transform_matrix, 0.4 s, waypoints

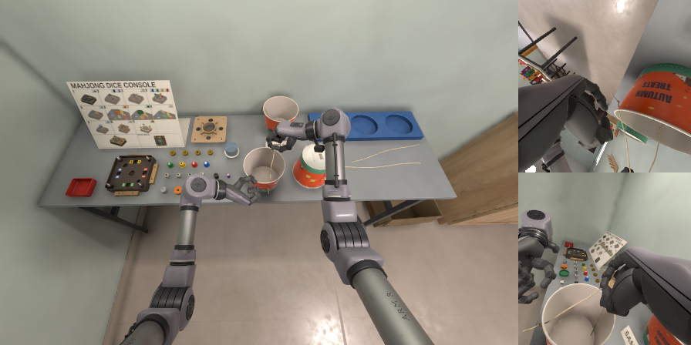R 626 -48 1021, -14 47 -87, 46 81 37, 0, tips 13 43 109, 21 49 110, 5 45 62, -12 43 56, -28 40 50. L 517 2 956, 62 -77 -12, 65 42 63, 4, tips 15 -33 108, 22 -60 110, 5 -43 74, -11 -40 66, -27 -38 59. Base. Head 0 62. Camera 224 0 1596, 47 0 -88, 0 -100 0
right matrix: -0.879 0.457 -0.136 0.626 0.347 0.809 0.473 -0.048 0.327 0.369 -0.870 1.021; gripper: 0.000; thumb: 0.013 0.043 0.109; index: 0.021 0.049 0.110; middle: 0.005 0.045 0.062; ring: -0.012 0.043 0.056; little: -0.028 0.040 0.050
left matrix: 0.436 0.651 0.621 0.517 0.471 0.423 -0.774 0.002 -0.767 0.630 -0.122 0.956; gripper: 0.004; thumb: 0.015 -0.033 0.108; index: 0.022 -0.060 0.110; middle: 0.005 -0.043 0.074; ring: -0.011 -0.040 0.066; little: -0.027 -0.038 0.059
base: 0.000 0.000 0.000
head: 0.001 1.083

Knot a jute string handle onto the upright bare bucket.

right matrix: -0.909 0.394 -0.138 0.609 0.270 0.806 0.526 -0.051 0.319 0.441 -0.839 1.032; thumb: 0.016 0.050 0.105; index: 0.020 0.042 0.105; middle: 0.005 0.045 0.063; ring: -0.012 0.042 0.056; little: -0.027 0.040 0.051
left matrix: -0.201 0.701 0.685 0.548 0.473 0.681 -0.558 0.007 -0.858 0.212 -0.468 0.976; index: 0.022 -0.061 0.110; ring: -0.012 -0.040 0.065
